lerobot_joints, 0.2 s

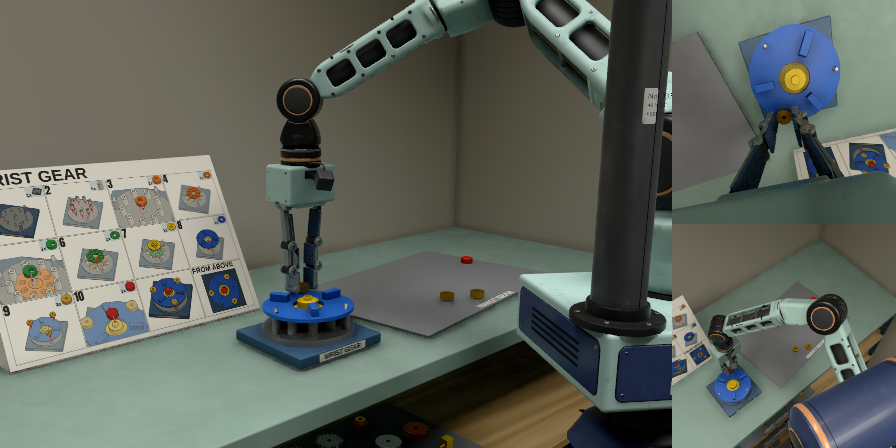R joints -19 48 47 92 -39 58 -138, 370 416 89, 0 0 -100, -59 81 0, 24. Torso joints 381. Base. Camera -691 492 386, 97 -12 -19, -12 -99 0
{"j1.pos": -18.8, "j2.pos": 47.5, "j3.pos": 47.2, "j4.pos": 92.3, "j5.pos": -39.3, "j6.pos": 58.0, "j7.pos": -137.7, "grip.pos": 18, "t1.pos": 380.7, "forward.pos": 0.0, "left.pos": 0.0, "turn_left.pos": 0.0}

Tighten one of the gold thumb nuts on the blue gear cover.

{"j1.pos": -20.9, "j2.pos": 46.6, "j3.pos": 43.7, "j4.pos": 91.7, "j5.pos": -36.6, "j6.pos": 57.3, "j7.pos": -124.7, "grip.pos": 14, "t1.pos": 380.6, "forward.pos": -0.2, "left.pos": 0.0, "turn_left.pos": 0.0}
